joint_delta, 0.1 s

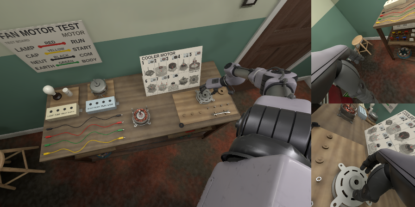R joints -30 60 52 139 -44 -103, 158 -659 80, 0 0 -100, 94 34 0, 54, tips 15 12 124, 24 81 125, 5 81 125, -11 40 66, -27 38 59. L joints -52 49 123 -4 -37 58, 265 414 197, 0 0 -100, -99 -14 0, 96, tips 15 12 123, 26 -105 124, 5 -106 125, -16 -106 122, -40 -102 103. Torso joints 662. Base. Head -57 65. Camera 193 -51 953, 23 -35 -91, -84 -54 0

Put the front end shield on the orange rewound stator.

R564464439440469495501t500500500i500500500m500500500r500500500l500500500 L500501500500500501500t500500500i500500500m500500500 B500500500
